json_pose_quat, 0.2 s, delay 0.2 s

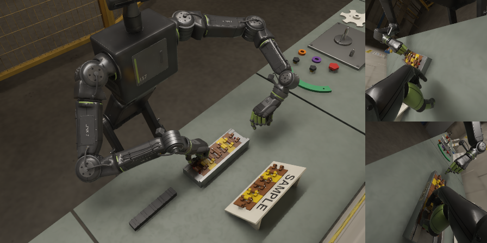R 392 -43 34, 18 -1 -98, 1 100 -1, 5, tips 18 33 106, 18 61 107, 7 45 64, -10 43 57, -22 42 51. L 467 271 50, 23 -11 -97, 43 90 0, 32, tips 15 -14 124, 15 -79 125, 7 -43 74, -10 -40 66, -21 -40 59. Base. Camera 872 -555 1066, -49 45 -75, 70 72 -3
{"right": {"position": [0.392, -0.043, 0.034], "rotation": [0.090, 0.006, 0.996, -0.003], "gripper": 0.005, "thumb": [0.018, 0.033, 0.106], "index": [0.018, 0.061, 0.107], "middle": [0.007, 0.045, 0.064], "ring": [-0.010, 0.043, 0.057], "little": [-0.022, 0.042, 0.051]}, "left": {"position": [0.467, 0.271, 0.050], "rotation": [0.128, 0.218, 0.967, -0.030], "gripper": 0.032, "thumb": [0.015, -0.014, 0.124], "index": [0.015, -0.079, 0.125], "middle": [0.007, -0.043, 0.074], "ring": [-0.010, -0.040, 0.066], "little": [-0.021, -0.040, 0.059]}, "base": [0.000, 0.000, 0.000]}

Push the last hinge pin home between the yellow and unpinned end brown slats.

{"right": {"position": [0.382, -0.042, 0.035], "rotation": [0.122, 0.024, 0.992, -0.007], "gripper": 0.001, "thumb": [0.018, 0.037, 0.106], "index": [0.018, 0.057, 0.108], "middle": [0.007, 0.043, 0.074], "ring": [-0.010, 0.040, 0.066], "little": [-0.021, 0.039, 0.060]}, "left": {"position": [0.468, 0.270, 0.050], "rotation": [0.127, 0.218, 0.967, -0.030], "index": [0.015, -0.080, 0.125], "ring": [-0.010, -0.040, 0.065], "little": [-0.021, -0.039, 0.059]}}
